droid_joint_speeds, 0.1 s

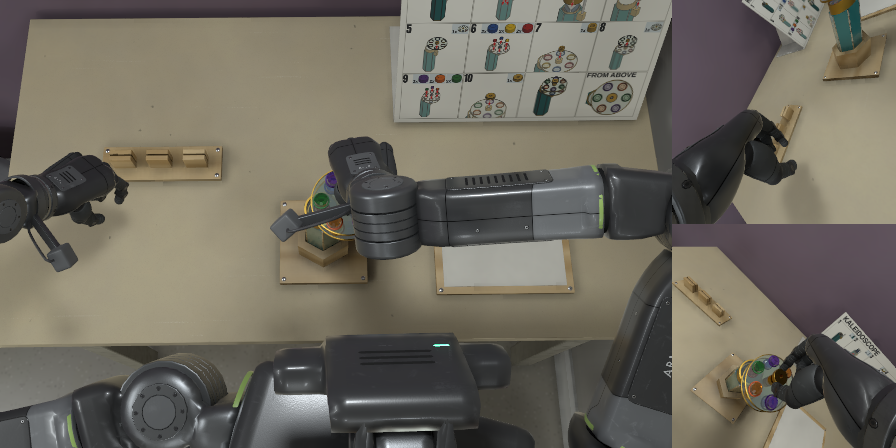R joints 124 7 -93 115 -102 75 -91, 352 112 233, 0 0 -100, 90 43 0, 10, tips 16 29 124, 15 64 125, 7 45 63, -10 42 56, -22 42 51. L joints 109 121 -97 126 100 -63 -24, 278 453 128, 0 1 -100, -90 44 1, 13, tips 15 -27 125, 15 -67 125, 7 -44 74, -10 -40 66, -21 -39 60. Torso joints 229. Base. Camera 39 51 1091, 30 7 -95, 25 -97 1

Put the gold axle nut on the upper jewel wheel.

[-0.01, -0.01, -0.02, 0.01, -0.02, -0.01, 0.02, 1.00, 0.000, 0.000, 0.000, 0.000, 0.000, 0.000, 0.000, 0.000, 0.000, 0.000, 0.000, 0.000, 0.000, 0.000, 0.000, 0.00, 0.00, 0.00, 0.00, 0.00, 0.00, 0.00, 0.87, 0.000, 0.000, 0.000, 0.000, 0.000, 0.000, 0.000, 0.000, 0.000, 0.000, 0.000, 0.000, 0.000, 0.000, 0.000, 0.000, 0.000, 0.000, 0.00]
